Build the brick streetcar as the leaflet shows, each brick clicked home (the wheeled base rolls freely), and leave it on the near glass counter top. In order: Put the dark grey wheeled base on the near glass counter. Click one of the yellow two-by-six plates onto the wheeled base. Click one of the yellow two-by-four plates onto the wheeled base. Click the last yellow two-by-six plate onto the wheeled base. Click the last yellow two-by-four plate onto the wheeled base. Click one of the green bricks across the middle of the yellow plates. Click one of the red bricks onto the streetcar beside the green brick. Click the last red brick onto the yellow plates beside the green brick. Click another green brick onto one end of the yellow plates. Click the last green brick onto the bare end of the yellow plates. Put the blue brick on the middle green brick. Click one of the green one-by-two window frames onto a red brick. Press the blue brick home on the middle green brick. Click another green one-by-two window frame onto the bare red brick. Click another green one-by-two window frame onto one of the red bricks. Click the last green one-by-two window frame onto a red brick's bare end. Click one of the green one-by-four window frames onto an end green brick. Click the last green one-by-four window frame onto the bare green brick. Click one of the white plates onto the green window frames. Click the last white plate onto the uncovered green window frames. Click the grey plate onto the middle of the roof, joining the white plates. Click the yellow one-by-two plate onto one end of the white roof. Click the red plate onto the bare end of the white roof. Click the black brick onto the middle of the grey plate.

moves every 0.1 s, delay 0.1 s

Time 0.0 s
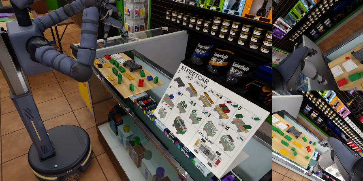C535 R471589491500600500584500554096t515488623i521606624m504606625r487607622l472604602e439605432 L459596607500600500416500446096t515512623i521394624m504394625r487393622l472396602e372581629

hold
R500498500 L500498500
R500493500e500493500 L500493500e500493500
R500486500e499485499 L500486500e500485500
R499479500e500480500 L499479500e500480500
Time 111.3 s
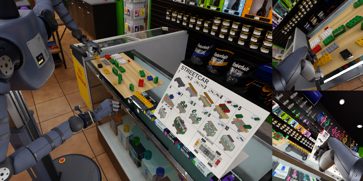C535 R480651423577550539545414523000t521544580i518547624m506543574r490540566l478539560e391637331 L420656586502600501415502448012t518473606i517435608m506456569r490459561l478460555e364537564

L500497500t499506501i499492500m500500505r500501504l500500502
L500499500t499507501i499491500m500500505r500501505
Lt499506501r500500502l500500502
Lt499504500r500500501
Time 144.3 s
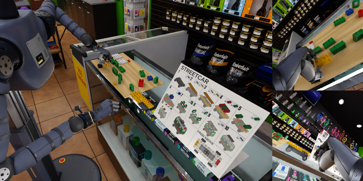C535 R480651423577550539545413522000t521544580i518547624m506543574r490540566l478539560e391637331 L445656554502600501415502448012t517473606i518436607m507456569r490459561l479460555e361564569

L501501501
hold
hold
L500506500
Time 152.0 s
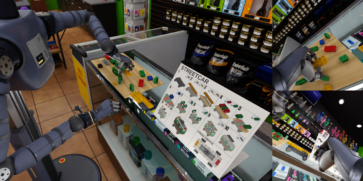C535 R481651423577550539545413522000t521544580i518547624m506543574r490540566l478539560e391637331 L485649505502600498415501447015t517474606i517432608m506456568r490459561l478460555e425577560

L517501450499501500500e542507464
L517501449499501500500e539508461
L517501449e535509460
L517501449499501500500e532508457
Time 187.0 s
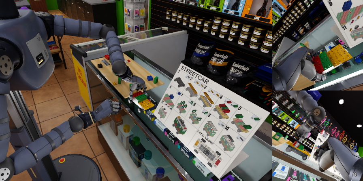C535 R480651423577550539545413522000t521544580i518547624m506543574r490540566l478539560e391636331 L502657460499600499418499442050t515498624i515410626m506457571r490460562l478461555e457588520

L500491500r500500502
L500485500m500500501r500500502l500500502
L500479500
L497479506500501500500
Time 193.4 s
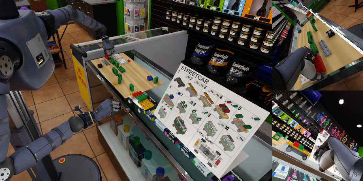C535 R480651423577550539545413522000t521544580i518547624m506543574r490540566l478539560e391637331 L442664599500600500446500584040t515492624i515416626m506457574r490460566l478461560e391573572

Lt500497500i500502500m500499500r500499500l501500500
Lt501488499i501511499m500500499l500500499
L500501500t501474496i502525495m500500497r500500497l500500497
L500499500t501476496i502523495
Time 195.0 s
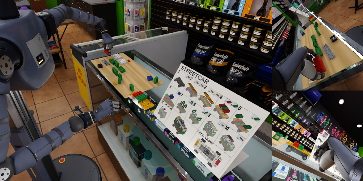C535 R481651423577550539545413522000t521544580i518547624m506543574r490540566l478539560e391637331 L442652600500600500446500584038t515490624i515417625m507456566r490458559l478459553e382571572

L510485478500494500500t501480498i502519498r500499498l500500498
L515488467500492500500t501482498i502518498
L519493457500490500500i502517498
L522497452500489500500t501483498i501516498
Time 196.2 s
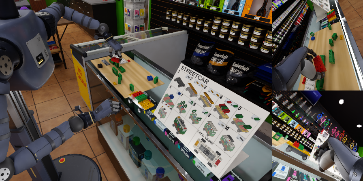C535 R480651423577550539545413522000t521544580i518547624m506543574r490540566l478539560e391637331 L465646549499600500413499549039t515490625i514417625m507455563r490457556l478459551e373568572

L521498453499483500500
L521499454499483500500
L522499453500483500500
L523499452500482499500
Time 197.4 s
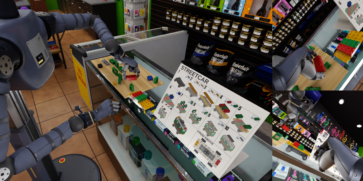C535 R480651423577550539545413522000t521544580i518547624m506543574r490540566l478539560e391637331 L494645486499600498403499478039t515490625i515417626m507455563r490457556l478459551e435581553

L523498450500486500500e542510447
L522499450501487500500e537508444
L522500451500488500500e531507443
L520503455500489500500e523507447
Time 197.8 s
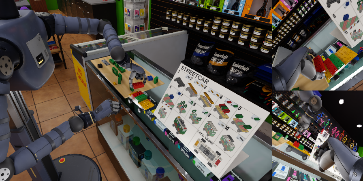C535 R481651423577550539545413522000t521544580i518547624m506543574r490540566l478539560e391637331 L503644464499600499409499458039t515490625i515417626m507455563r490457556l478459551e453585530

L517507461500491499500e516508453
L513513471500493499500e510509461
L509519481500495500500
L505519491
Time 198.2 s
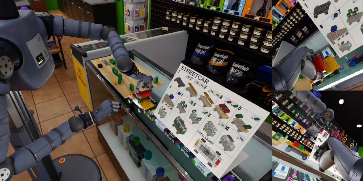C535 R481651423577550539545413522000t521544580i518547624m506543574r490540566l478539560e391637331 L511647448499600499416499445039t515490625i515417626m507455563r490457556l478459551e461588510

L502515497
L500508500500500499500
hold
hold
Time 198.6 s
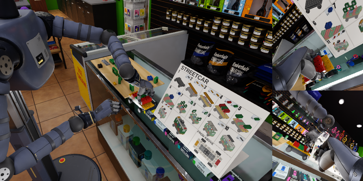C535 R481651423577550539545413522000t521544580i518547624m506543574r490540566l478539560e391637331 L512654445499600499418499443039t515490625i515417626m507455563r490457556l478459551e461592505

L498500501
L497501503501500499500
L497501503
L498502503
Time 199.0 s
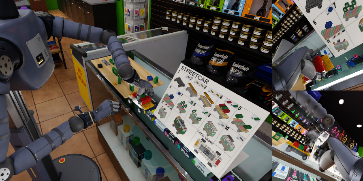C535 R480651423577550539545413522000t521544580i518547624m506543574r490540566l478539560e391637331 L512654445500600499417500444039t515490625i515417626m507455563r490457556l478459551e461592506

L499502502
L500502501t502484499
L500502500
L500502500
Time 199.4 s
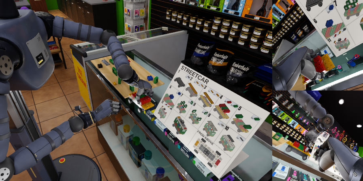C535 R480651423577550539545413522000t521544580i518547624m506543574r490540566l478539560e391636331 L511655446501600499418500443039t515490625i515417626m507455563r490457556l478459551e460592506

L500502500
hold
hold
hold
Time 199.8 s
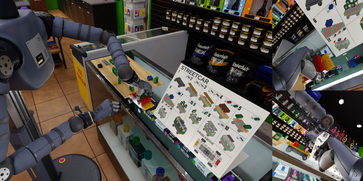C535 R480651423577550539545413522000t521544580i518547624m506543574r490540566l478539560e391636331 L511655446501600499418500443039t515490625i515417626m507455563r490457556l478459551e460593506

hold
Lt501475496i502524496m500500501l501500501
L500502500t502463491i503536491r500500501
L500503500t503459489i504540489r499500500
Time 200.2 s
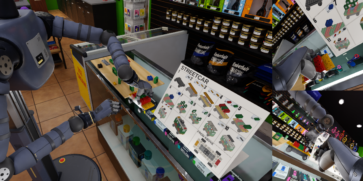C535 R480651423577550539545413522000t521544580i518547624m506543574r490540566l478539560e391636331 L511655446501600499418500443039t515490625i515417625m507455563r490457556l478459551e460593506

L499506501t503459489m500500499r500500499
L499508501t504459489i506540489l500500499
L499511501
L499513502
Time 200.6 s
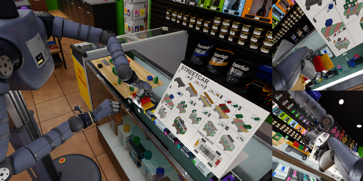C535 R480651423577550539545413522000t521544580i518547624m506543574r490540566l478539560e391636331 L511656446501600499417501444038t514489624i514417625m507455563r490457556l478459551e460593506

L499515502
L499518502
hold
L499514502500500502500
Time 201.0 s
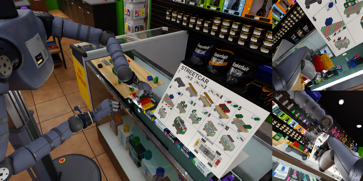C535 R480651423578550539545413522000t521544580i518547624m506543574r490540566l478539560e391636331 L511657446502600499418501443038t515489624i515417625m507455563r490457556l478459551e460594506

L500508501
L500501500
L500499500
L501497499
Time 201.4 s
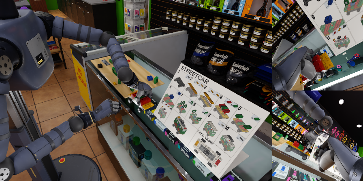C535 R480651423577550539545413522000t521544580i518547624m506543574r490540566l478539560e391637331 L511658446501600499418500443038t515489624i515417625m507455563r490457556l478459551e460595506

L501497499
hold
hold
hold
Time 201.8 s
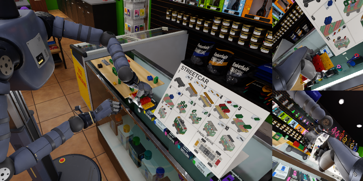C535 R481651423577550539545413522000t521544580i518547624m506543574r490540566l478539560e391637331 L511658446500600499418500443038t515489624i515418625m507455563r490457556l478459551e460594506

L500499500
L500499501
hold
hold
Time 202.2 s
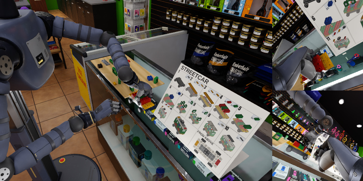C535 R481651423577550539545413522000t521544580i518547624m506543574r490540566l478539560e391636331 L511657446500600499418500443038t515489624i515418625m507455563r490457556l478459551e460594506

hold
hold
Lt502474496i502525496
Lt500496500i500504500
Lt500501500i500499500
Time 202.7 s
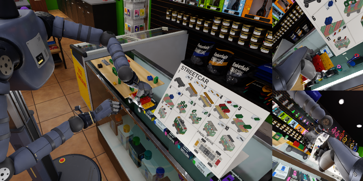C535 R480651423577550539545413522000t521544580i518547624m506543574r490540566l478539560e391636331 L511657446500600499418500443038t515489624i515417625m507455563r490457556l478459551e460594506

Lt500502500i500498500
Lt500503500i500497500
Lt500507499i500495500m500501502r500501501l500501501
Lt500507500i500492500m500501505r500503503l501503503
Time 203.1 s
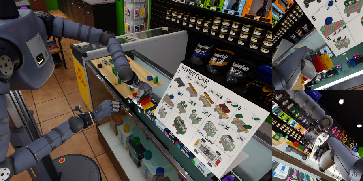C535 R480651423577550539545413522000t521544580i518547624m506543574r490540566l478539560e391636331 L511657446500600499418500443043t515493624i515414625m507455563r490457556l478459551e460594506

Lt500504500i500496500m500502507r500502506l500501504
Lt500500501i501500500m500501507r500501504l500501503
Lt500498500i500502500m500500506r500500503l500499504
L500499500r500500502
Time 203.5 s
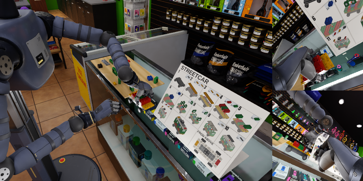C535 R480651423577550539545413522000t521544580i518547624m506543574r490540566l478539560e391636331 L511657446500600499418500443051t515499624i515409625m507457570r490460561l478461555e460594506

L500498500r500500502l500499503
L500495500r500500502e502494500
L500492500r500500502
L500487500r500500502l501501501
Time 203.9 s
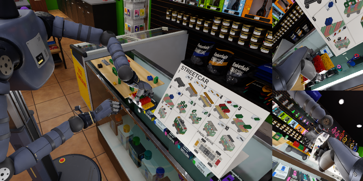C535 R480651423577550539545413522000t521544580i518547624m506543574r490540566l478539560e391636331 L511656446500600499418500443049t515497624i515410625m507456574r490460564l478460558e460593506

L500480500r500500502
L498477504500501500500
L494482512500504500500
L490489522500508500500
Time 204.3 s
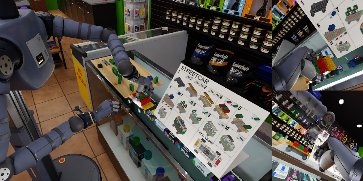C535 R481651423577550539545413522000t521544580i518547624m506543574r490540566l478539560e391636331 L511649447500600499417500444049t515497624i515410625m507456574r490460566l479461559e461589508

L486495533500512500500e487492543
L483499539500515500500e481490551
L481500541500517501500e475490554
L482501540500518501500e471491551
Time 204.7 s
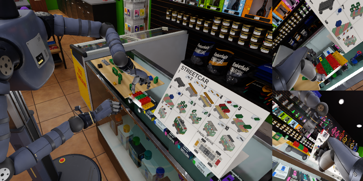C535 R481651423577550539545413522000t521544580i518547624m506543574r490540566l478539560e391637331 L506646459501600499409500458049t515497624i515410625m507456574r490460566l479461559e456586525

L483501538500519500500e467491548
L484501536500519500500e465490544
L484501535500518500500
L485501535500518500500
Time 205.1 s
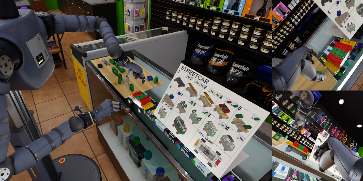C535 R480651423577550539545413522000t521544580i518547624m506543574r490540566l478539560e391636331 L498646476500600499401500484049t515497624i515410625m507456574r490460566l479461559e442582546

L485501534500518500500
L485501533500518500500
L485501533500519500500
L486501533500519500500
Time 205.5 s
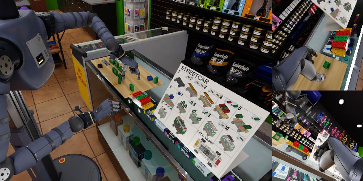C535 R480651423577550539545413522000t521544580i518547624m506543574r490540566l478539560e391637331 L492647490500600500401500511049t515497624i515410625m507456574r490460566l479461559e425578560

L486501533500518501500
L486501533500518501500
L486501533500519500500
L485501534500519500500
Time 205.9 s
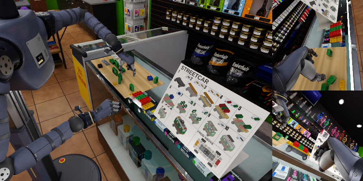C535 R480651423577550539545413522000t521544580i518547624m506543574r490540566l478539560e391637331 L486647505499600500407499538049t515497624i515410625m507456574r490460566l479461559e409574568

L485501535500518500500
L485501536500519500500
L484501537500519500500
L483501538500519500500
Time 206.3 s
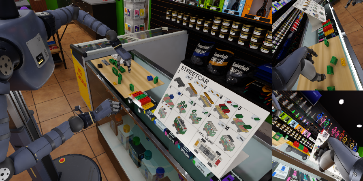C535 R480651423577550539545413522000t521544580i518547624m506543574r490540566l478539560e391637331 L479647520500600500421500561049t515497624i515410625m507456574r490460566l479461559e396571571

L483501539500518500500
L483501537500516500500
L485502532500513500500
L488504526500511500500
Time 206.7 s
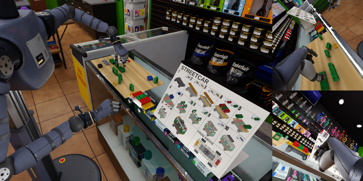C535 R480651423577550539545413522000t521544580i518547624m506543574r490540566l478539560e391637331 L472648536500600500439500579049t515497624i515410625m507456574r490460566l479461559e388570572

L492505519500508500500
L495505513500505500500
L498503506
hold
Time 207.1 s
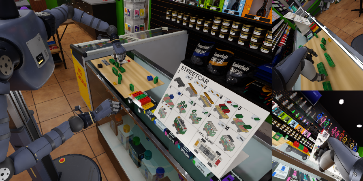C535 R480651423577550539545413522000t521544580i518547624m506543574r490540566l478539560e391637331 L468650545501600499449501586049t515497624i515410625m507456574r490460566l479461559e387570572

hold
hold
hold
L499509500t500493500i500506500
L499519500501499501500t500487500i500512500
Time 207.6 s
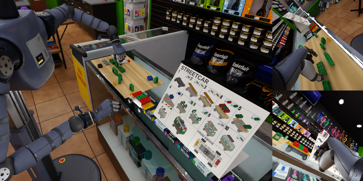C535 R480651423577550539545413522000t521544580i518547624m506543574r490540566l478539560e391637331 L468650545500600500450501586049t515497624i515410625m507456574r490460566l479461559e387570572

L499526499t500488500i500512500
L500526499t500489500i500512500
L499522500t500491500i500505500
L499516500t500498500i500505500
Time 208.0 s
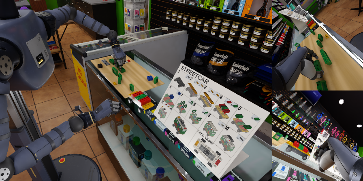C535 R480651423577550539545413522000t521544580i518547624m506543574r490540566l478539560e391637331 L468660545499600500449499586028t515484624i515424625m507456574r490460566l479461559e391572572

L499508500t500498500i500503500
Lt500498499i500505499
L504500502t501485497i502515496m500500498r500500498l500500499
L508500504t502475493i503525492m500500497r500500497l500500497
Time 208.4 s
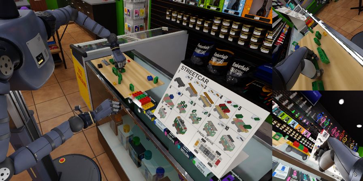C535 R480651423577550539545413522000t521544580i518547624m506543574r490540566l478539560e391637331 L468664545499600500449499586021t515479624i515429625m507456574r490460566l479461559e392573572

L511500505t502478493i503521493m500500497r500500497l501500497e511498500
L512500506t499511503i498486504m499500502r500500502l500500501
L511499506m499500502r500500502l500500502
L506500505m500500502
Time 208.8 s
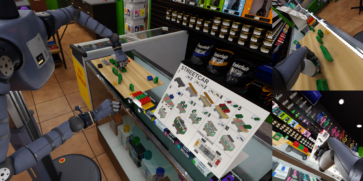C535 R480651423577550539545413522000t521544580i518547624m506543574r490540566l478539560e391637331 L472664547500600500449500586000t516462620i517446621m507457571r490460564l479461557e397573571

L503499502t500506501i500495501m500500501r500500501l500500501
hold
L499498499m500500501
L498495499
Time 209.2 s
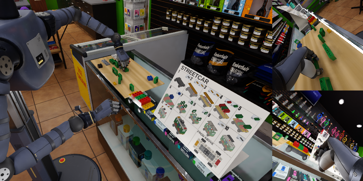C535 R480651423577550539545413522000t521544580i518547624m506543574r490540566l478539560e391637331 L474664548499600500449499586019t515477624i515430626m506456574r490460566l478461559e398573571

L498487499
L499478499
L500471500
L500470500
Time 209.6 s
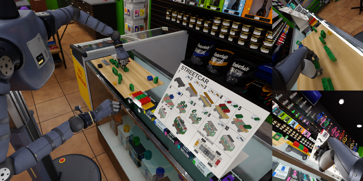C535 R481651423577550539545413522000t521544580i518547624m506543574r490540566l478539560e391637331 L473658548500600500449499586019t515477624i515429626m506457574r490460566l478461559e395572571

L500481500
hold
L500500500
hold
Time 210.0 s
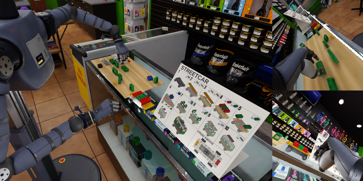C535 R480651423577550539545413522000t521544580i518547624m506543574r490540566l478539560e391637331 L473650548500600501449499586019t515477624i515429626m506457574r490460566l478461559e392571572

hold
hold
hold
L499500499
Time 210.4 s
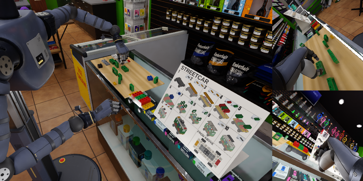C535 R480651423577550539545413522000t521544580i518547624m506543574r490540566l478539560e391637331 L473650548500600500449499586019t515477624i515429626m506457574r490460566l478461559e392571572

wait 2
L500500500
hold
L503502501t500508500i500492500
L508506503500501500500t500516500i500484500
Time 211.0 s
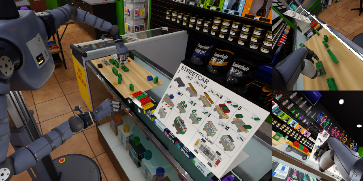C535 R480651423577550539545413522000t521544580i518547624m506543574r490540566l478539560e391637331 L473650548499600500449499586019t515477624i515429626m506457574r490460566l478461559e392571572

L512512505500502499500t500518500i500482500
L514518506500502499500
L511522505
L507521503
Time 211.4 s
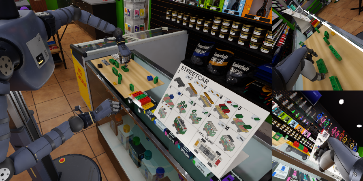C535 R480651423577550539545413522000t521544580i518547624m506543574r490540566l478539560e391637331 L478656550500600500451500587047t515496624i515410626m506456574r490460566l478461559e398572571

L503518501500500500500
L501513500
L500508500
hold
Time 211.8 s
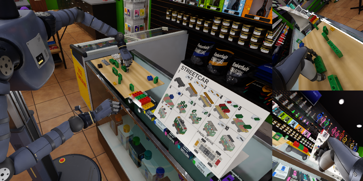C535 R480651423577550539545413522000t521544580i518547624m506543574r490540566l478539560e391637331 L479664551500600500451500587049t515497624i515410626m506456574r490460566l478461559e403575570

L500501500
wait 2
Lt500494500i500507500
Li500508500
Lt500495500i500503500
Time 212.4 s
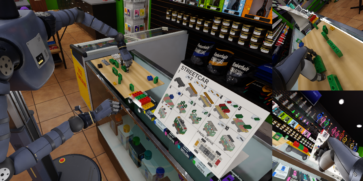C535 R480651423577550539545413522000t521544580i518547624m506543574r490540566l478539560e391637331 L479664551500600500451500587047t515496624i515411626m506456574r490460566l478461559e403575569

Lt500496500i500503500
Lt501484499i501514499m500500499r500499499l501500499
Lt502468495i503531494m500500497r500500497l501500497
Lt503457489i504543488
